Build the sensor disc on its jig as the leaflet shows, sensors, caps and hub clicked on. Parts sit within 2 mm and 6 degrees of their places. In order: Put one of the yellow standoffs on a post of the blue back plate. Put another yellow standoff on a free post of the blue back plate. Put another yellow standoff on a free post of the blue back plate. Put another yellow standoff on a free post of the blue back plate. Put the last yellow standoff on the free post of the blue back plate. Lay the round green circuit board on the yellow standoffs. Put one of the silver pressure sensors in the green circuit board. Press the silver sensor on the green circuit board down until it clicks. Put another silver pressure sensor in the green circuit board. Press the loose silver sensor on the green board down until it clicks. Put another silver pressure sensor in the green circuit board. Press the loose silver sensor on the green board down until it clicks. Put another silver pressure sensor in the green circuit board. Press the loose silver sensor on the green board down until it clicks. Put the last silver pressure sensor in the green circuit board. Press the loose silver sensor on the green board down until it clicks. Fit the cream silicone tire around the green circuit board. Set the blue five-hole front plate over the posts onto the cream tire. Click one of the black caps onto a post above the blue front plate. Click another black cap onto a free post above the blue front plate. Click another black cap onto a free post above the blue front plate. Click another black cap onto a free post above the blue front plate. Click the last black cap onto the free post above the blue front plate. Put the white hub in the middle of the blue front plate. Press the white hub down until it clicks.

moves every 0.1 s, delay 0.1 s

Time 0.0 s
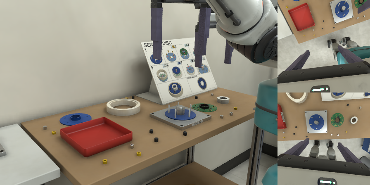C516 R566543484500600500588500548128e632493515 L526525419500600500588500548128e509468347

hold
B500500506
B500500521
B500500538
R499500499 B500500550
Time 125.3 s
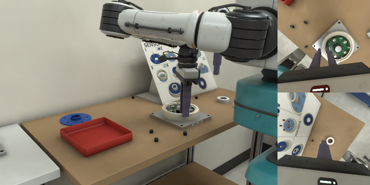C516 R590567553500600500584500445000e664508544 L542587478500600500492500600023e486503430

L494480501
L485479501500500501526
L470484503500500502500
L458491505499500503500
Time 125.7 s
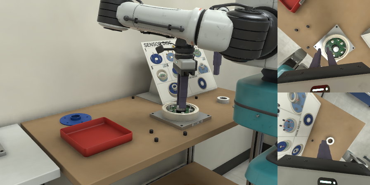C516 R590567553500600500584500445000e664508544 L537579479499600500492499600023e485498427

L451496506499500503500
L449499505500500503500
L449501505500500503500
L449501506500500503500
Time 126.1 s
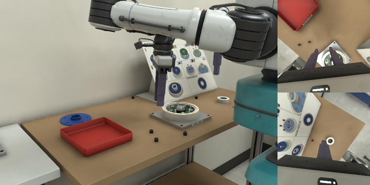C516 R590567553500600500584500445000e664508544 L518577481495600500492500600049e481498418

L449500506500500503500
L449499505500500504500
L449500505500500504500e499497495
L449500506500500504500e500497499
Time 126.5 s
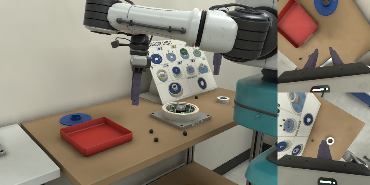C516 R590567553500600500584500445000e664508544 L496578483492600500492500600049e479499413

L449499507500500503500e500501501
L450500506500500503500e500504502
L450500505500500504500
L450500506500500504500
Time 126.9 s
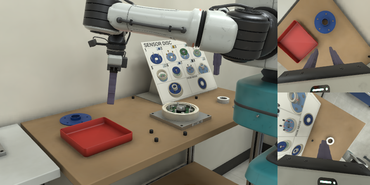C516 R590567553500600500584500445000e664508544 L471578486487599499492500600049e479499413

L449500506500500504500
L450501506500500504500
L454506506
L460512505500500503500
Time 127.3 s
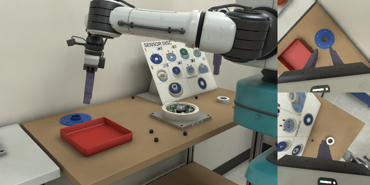C516 R590567553500600500584500445000e664508544 L449578489483598498492500600049e480502417

L473515504
L487514503501500502500
L496508502
L499503500
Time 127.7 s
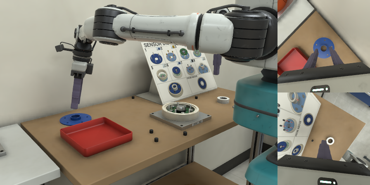C516 R590567553500600500584500445000e664508544 L439584490481598498492500600049e482506423

hold
hold
L500508500
L500516499
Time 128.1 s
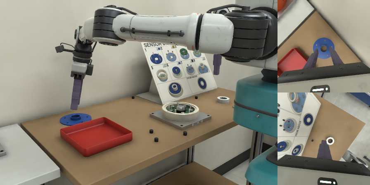C516 R590567553500600500584500445000e664508544 L439584490480598499492500600049e482507423

L500522499
L500521500
L500517500
L500511500
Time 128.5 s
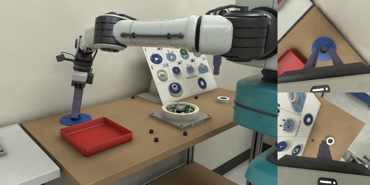C516 R590567553500600500584500445000e664508544 L439592490480598499492500600049e483511424

L500505500
hold
L500500500
hold
L500500500500500500460
L500500500500500500460
L500500500500500500460
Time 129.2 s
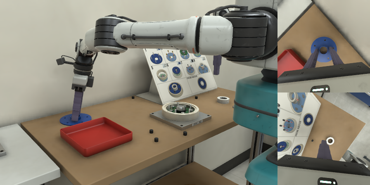C516 R590567553500600500584500445000e664508544 L439595490480598499492500600049e483512424

L500500500500500500460
L500499500
L500493500
L500484500
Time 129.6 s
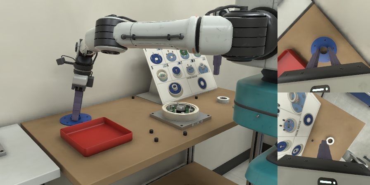C516 R590567553500600500584500445000e664508544 L439595490480598499492500600038e483512424

L502472500
L507466500
L520469501
L534477501499501500500
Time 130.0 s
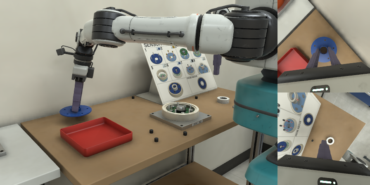C516 R590567553500600500584500445000e664508544 L440585490480598499492499600038e482507422

L545488502
L552496502e499490494
L554500502e500492497
L554500502500501499500e501494502
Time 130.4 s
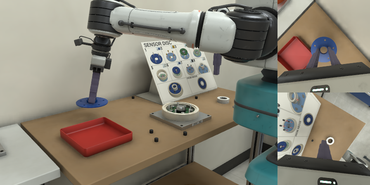C516 R590567553500600500584500445000e664508544 L459578491479598499493500600038e481501417

R500500500 L555501503e503494506
L555501503500501499500
L554500503499501499500
L554500503499501499500
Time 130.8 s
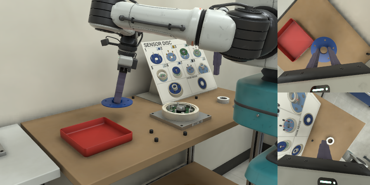C516 R590567553500600500584500445000e664508544 L482578491479598499494499600038e482498419

L554501503500501499500
L554501502
L554500502500501500500
L554500502
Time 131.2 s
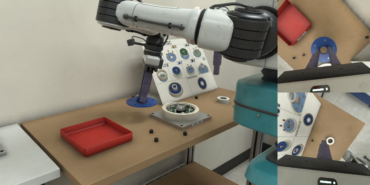C516 R590567553500600500584500445000e664508544 L506579492480598499496500600038e486497427

L554500503500501499500
L552501503500502499500e520498527
L546503502e521496525
L537504501e518501521
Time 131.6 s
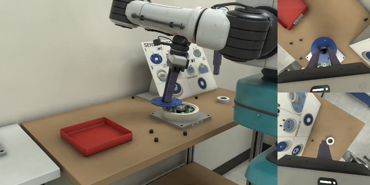C516 R590567553500600500584500445000e664508544 L529579493480598500497500600038e493497439

L523504501e511503513
L510504501
L503502500
hold
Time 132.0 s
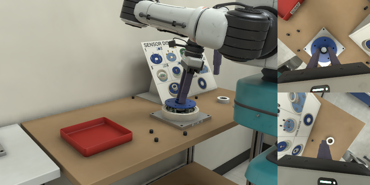C516 R590567553500600500584500445000e664508544 L540580494480598500498500600038e499497446

hold
hold
L499502501
L499504501
L500507500
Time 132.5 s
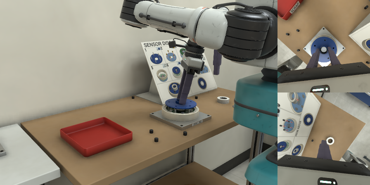C516 R590567553500600500584500445000e664508544 L540581494480598500498500600038e499497446

L501508500
L500507500
L500505500
L500505500
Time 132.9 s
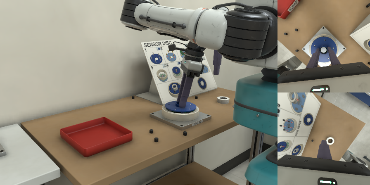C516 R590567553500600500584500445000e664508544 L540584494480598500498500600038e499499446

L500504500
L500502500
L500501500
hold
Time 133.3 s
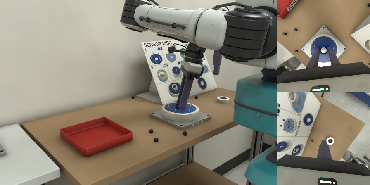C516 R590567553500600500584500445000e664508544 L540585494480598500498500600038e499500446

hold
L500501500500500500510
hold
hold
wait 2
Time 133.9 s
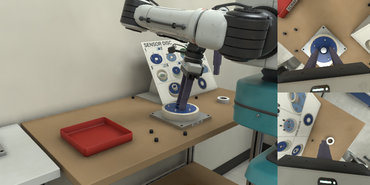C516 R590567553500600500584500445000e664508544 L540586494480598500498500600048e499500446

hold
L500496500
L500489500
L497484503500497498500
L492482507500492495500
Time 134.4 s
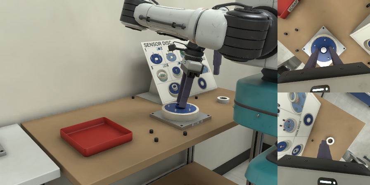C516 R590567553500600500584500445000e664508544 L540584494480598500498500600048e499499446

L487485512501486492479
L483491517502482489500
L481495519503479487500
L480498519504478487500
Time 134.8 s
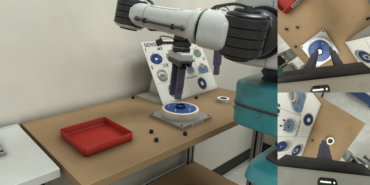C516 R590567553500600500584500445000e664508544 L534577500494600499475500597046e495499441

L481499520506478487500
L481500520507478488500
L481500520508478489500
L481501520509478489500
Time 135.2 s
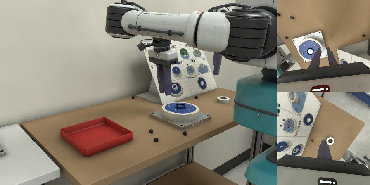C516 R590567553500600500584500445000e664508544 L526577508513599508444500583027e489504435

L481500520510478490500
L481500520510479491500
L481500521511479492500
L481500521512478493500
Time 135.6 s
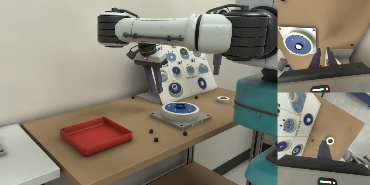C516 R590567553500600500584500445000e664508544 L518577517521594528420500560027e484509427

L482500520513478494500e492504482
L482499520513478495500e494504484
L482499521512479495500e496505489
L483500521512482497500e498506494
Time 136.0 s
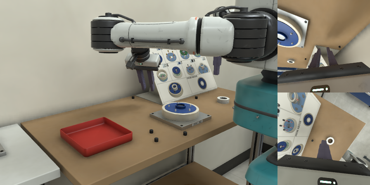C516 R590567553500600500584500445000e664508544 L510577526516584551405500531027e481511420

L479501524509487499500
L474501532504494499500
L471504537
L473513535
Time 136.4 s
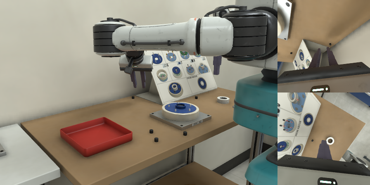C516 R590567553500600500584500445000e664508544 L499577539510578561401500516027e482514422

L480517526
L489517514
L496512506
L499505502
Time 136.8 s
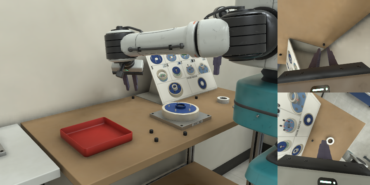C516 R590567553500600500584500445000e664508544 L492584548510579561401501516027e488520433

hold
hold
L501505505
L502510511
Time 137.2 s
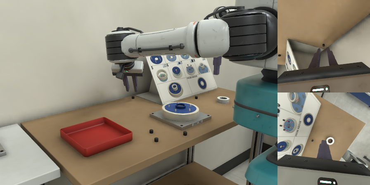C516 R590567553500600500584500445000e664508544 L492584549510578561401500516027e489521433

L503514516
L502514517
L502512513
L501508508
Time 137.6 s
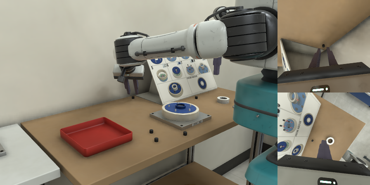C516 R590567553500600500584500445000e664508544 L493590555510579561401500516027e494524440

L500504505
L500504502
L500505500
L500507499
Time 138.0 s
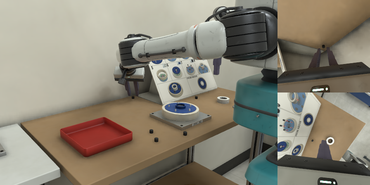C516 R590567553500600500584500445000e664508544 L494592557510578561401500516027e497526443

L500507500
L500505500
hold
hold
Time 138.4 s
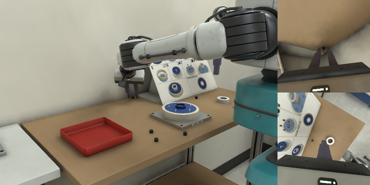C516 R590567553500600500584500445000e664508544 L494595557510578561401500516027e498527443

L499500500
hold
L500500500500500500473
hold
hold
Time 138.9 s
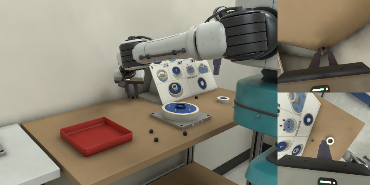C516 R590567553500600500584500445000e664508544 L494595557510578561401500516027e498527443

hold
hold
hold
L500499500
L500494499
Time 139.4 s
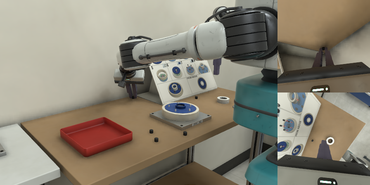C516 R590567553500600500584500445000e664508544 L494595557510578561401500516011e498527443

L499488495
L497480485
L498475476
L501472476
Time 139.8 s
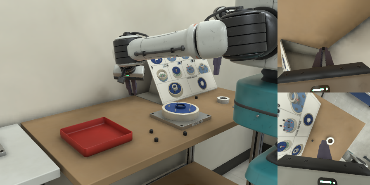C516 R590567553500600500584500445000e664508544 L493588553509578562401499515011e493524439

L507474478
L516480473
L523487466
L527493461
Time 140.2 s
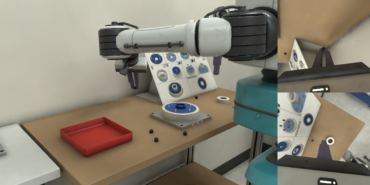C516 R590567553500600500584500445000e664508544 L497578541509578562401499515011e485517427

L529498458499503499500e487489468
L530500458499507500500
L530501459499510500500
L530501459499511499500
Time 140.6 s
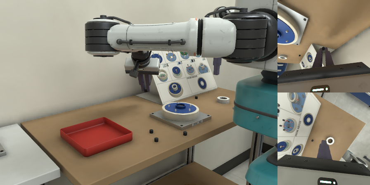C516 R590567553500600500584500445000e664509544 L508577525512578561402499520011e479513413

L530501458499512499500
L530501458500512499500
L530501458500512500500e497497471
L529501459499512500500
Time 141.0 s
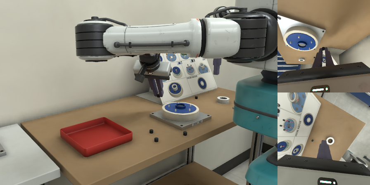C516 R590567553500600500584500445000e664508544 L522577505523578558407499537011e476513400

L528501460499512500500
L525504465499511499500
L519505473500508499500
L512505484500505499500
